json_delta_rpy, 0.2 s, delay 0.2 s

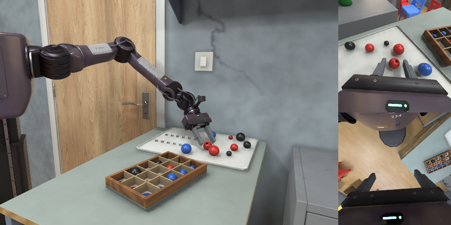R 307 17 470, 0 0 -100, 0 100 0, 110. L 297 734 39, 76 3 -64, 4 -100 0, 47. Base. Camera 1013 221 336, -88 43 -21, 44 90 1

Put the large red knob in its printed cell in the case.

{"left": {"position": {"x": 0.4, "y": -0.3, "z": -2.7}}}
